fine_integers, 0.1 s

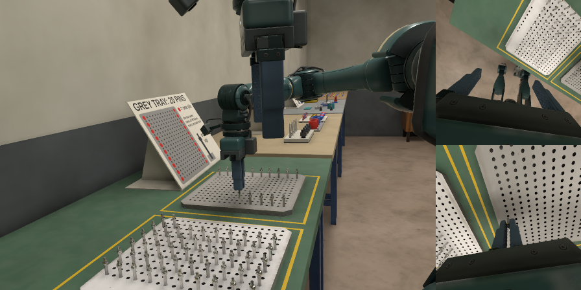R 430 -277 62, 0 0 -100, -32 -95 0, 7. L 397 126 268, 0 0 -100, 0 -100 0, 110. Base. Camera 436 520 319, 5 -98 -19, -100 -4 -7
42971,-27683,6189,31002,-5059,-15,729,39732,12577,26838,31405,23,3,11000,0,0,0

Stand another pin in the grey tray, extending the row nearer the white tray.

43048,-27750,5489,31016,-5079,-23,37,39725,12579,26844,31410,21,10,11000,-3,-1,-1
